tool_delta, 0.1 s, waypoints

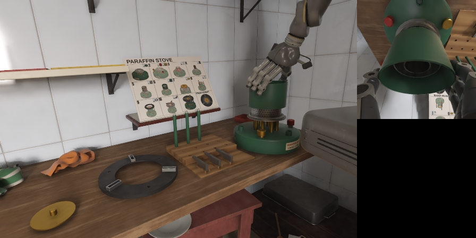R 373 97 838, -25 87 43, -87 -1 -48, 145, tips 0 -86 176, 30 80 178, 0 83 178, -30 79 178. Base. Camera 355, -2 25 97, 100 6 0

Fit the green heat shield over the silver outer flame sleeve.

R502501503500500499485t500516504i500496501m500485504r500486503 B500500500
